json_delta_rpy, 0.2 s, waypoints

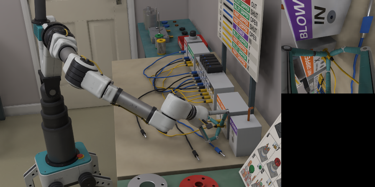R 538 -796 38, 79 9 -60, -55 51 -66, 12, tips 0 -9 164, 11 7 165, -12 8 166. Base. Camera -252 -1905 877, 33 83 -45, 91 -40 -6

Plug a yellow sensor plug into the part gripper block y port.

{"arm": {"position": {"x": 4.0, "y": -2.2, "z": 2.1}, "rotation": {"roll": -0.9, "pitch": -3.2, "yaw": -2.0}, "grip": 0.00, "thumb": {"thumb_x": 0.0, "thumb_y": 2.7, "thumb_z": -0.8}, "index": {"index_x": -20.9, "index_y": -6.3, "index_z": -13.9}, "middle": {"middle_x": 19.0, "middle_y": -4.2, "middle_z": -9.9}}, "base": {"forward": 0.2, "left": 0.1, "turn_left": 0.0}}
